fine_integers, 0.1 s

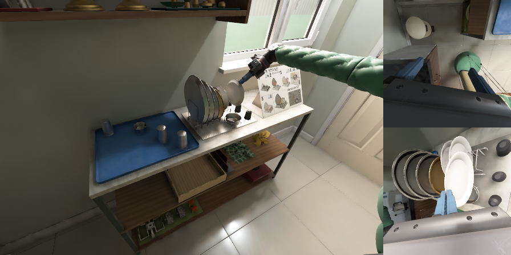R 893 -458 245, 9 71 -70, 41 -67 -62, 2. L 443 528 310, 0 0 -100, 0 -100 0, 110. Base. Camera 143 -18 570, 77 -16 -62, -21 -98 0
89293,-45835,24527,-23260,-4541,-3053,234,44336,52796,31012,-31407,-13,28,11000,0,0,0

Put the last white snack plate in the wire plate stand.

90610,-45403,23339,-23225,-4520,-3078,30,44391,52820,30974,-31406,-12,34,11000,-5,-4,-1
